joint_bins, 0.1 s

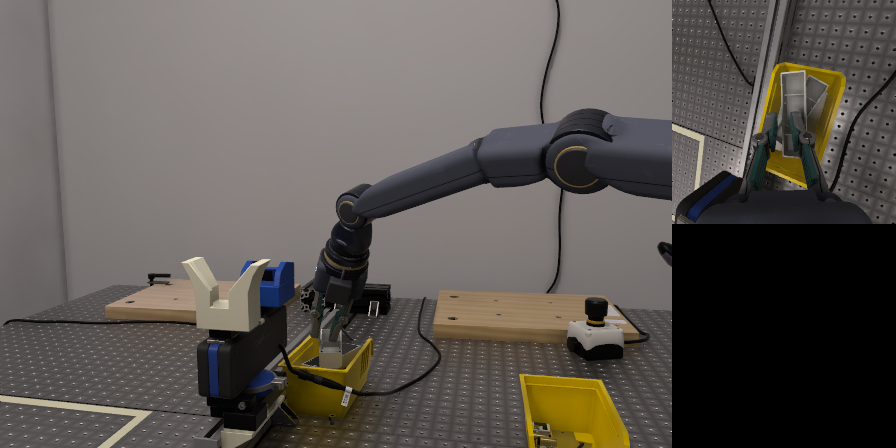R joints 12 77 -27 35 13 45 59, 758 -285 908, 32 -37 -87, -94 -25 -24, 17. Camera 515 593 1182, 24 -96 -12, -97 -24 -1

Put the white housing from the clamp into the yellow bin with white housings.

126 118 128 141 128 125 125 45
